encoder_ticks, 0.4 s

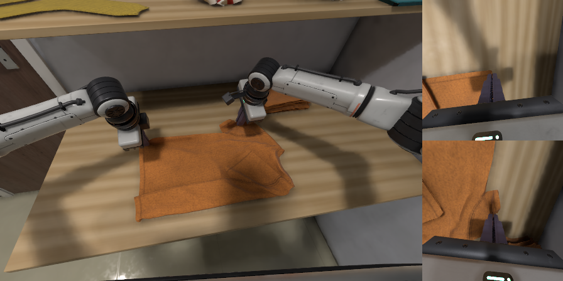R joints 75 28 -85 78 64 -71 -47, 615 -137 809, 33 6 -94, 93 16 33, 3. L joints 68 42 -78 106 55 -86 -16, 520 196 829, 33 7 -94, 92 18 34, 3. Torso joints 331. Base. Head -3 52. Camera 145 -4 1293, 62 -3 -78, -5 -100 0
2899,2365,1082,2936,2776,1245,1516,3,2825,2526,1163,3255,2674,1064,1860,3,331,0,0,2048,2014,2635

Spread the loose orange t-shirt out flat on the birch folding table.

2902,2382,1082,2974,2758,1243,1539,0,2830,2531,1167,3268,2676,1059,1859,0,331,0,0,2048,2014,2635
